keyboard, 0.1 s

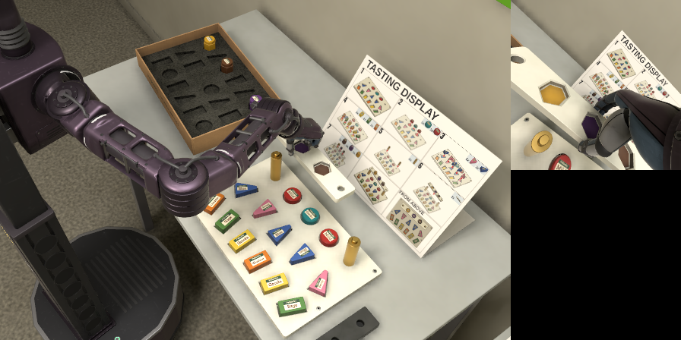R 115 969 843, 0 100 0, 84 0 55, 50, tips 13 9 104, 20 71 105, 5 71 105, -8 36 48, -18 35 43. Base. Camera 1119, 0 78 62, 100 0 0

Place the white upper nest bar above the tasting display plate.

> d3 r3 s15 x15 thumb -1 -2 2 index 0 2 1 middle 0 2 1
